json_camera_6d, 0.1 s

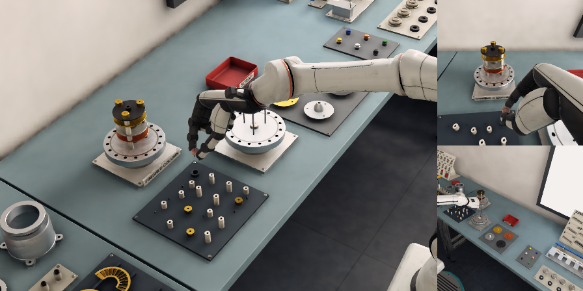R -48 5 1526, -39 84 37, -53 -54 66, 2, tips 21 50 176, 23 84 178, 9 62 92, -14 58 82, -31 59 74. Base. Camera 1079, -5 -75 -66
{"arm": {"position": [-0.048, 0.005, 1.526], "rotation": [-0.753, -0.059, -0.655, -0.529, -0.537, 0.657], "gripper": 0.002, "thumb": [0.021, 0.050, 0.176], "index": [0.023, 0.084, 0.178], "middle": [0.009, 0.062, 0.092], "ring": [-0.014, 0.058, 0.082], "little": [-0.031, 0.059, 0.074]}, "base": [0.000, 0.000, 0.000]}

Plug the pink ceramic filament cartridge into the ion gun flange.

{"arm": {"position": [-0.031, -0.042, 1.503], "rotation": [-0.753, -0.057, -0.656, -0.532, -0.535, 0.657], "gripper": 0.000, "thumb": [0.022, 0.060, 0.173], "index": [0.024, 0.075, 0.175], "middle": [0.009, 0.064, 0.090], "ring": [-0.014, 0.060, 0.080], "little": [-0.030, 0.059, 0.073]}, "base": [0.000, 0.000, 0.000]}
